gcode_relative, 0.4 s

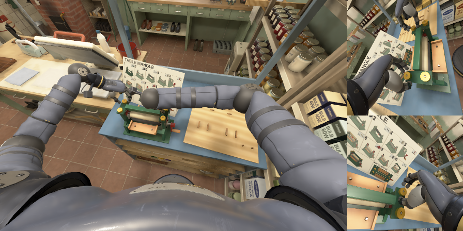R 484 67 222, 0 -1 -100, 92 -40 0, 35, tips 15 22 124, 24 72 125, 6 72 126, -10 40 64, -22 39 58. L 519 295 221, -1 0 -100, -37 93 1, 35, tips 15 -22 124, 24 -72 125, 6 -72 125, -10 -40 66, -22 -39 59. Base. Camera 120 5 747, 52 3 -85, 6 -100 0

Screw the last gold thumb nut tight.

T1 G91 G1 X-0.2 Y0.4 Z-0.6 A0.3 B0.0 C44.9 S34.9
T1 M100 (ring) 0.3 -0.2 0.9
T2 G91 G1 X0.0 Y-0.8 Z0.0 A-0.1 B-0.1 C44.6 S35.5
